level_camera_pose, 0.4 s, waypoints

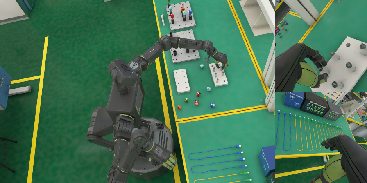R -127 1419 494, 0 100 0, 88 0 -48, 96, tips 15 -12 123, 21 106 124, 4 106 125, -13 107 122, -28 104 102. L 290 1698 1241, 0 100 0, -95 0 30, 16, tips 15 -31 125, 24 -62 126, 7 -63 125, -10 -40 66, -21 -39 60. Camera 1750, -16 83 54, 98 19 0
R468855373500600500588500452096t500500500i500500500m500500500r500500500l500500500 L572924560500600500405500530016t500500500i500500500m500500500r500500500l500500500

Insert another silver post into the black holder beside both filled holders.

L573924560500600500405500530000t500492500i500508500m500506500r500500499
